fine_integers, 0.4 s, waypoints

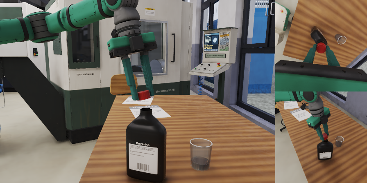R 153 -639 255, -9 -21 -97, 36 -92 17, 38. Camera -468 -617 373, 98 -1 -17, -1 -100 0
15255,-63935,25536,28952,5346,-1815,3822

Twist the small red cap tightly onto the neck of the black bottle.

15395,-63949,25512,28944,5386,-1801,2828
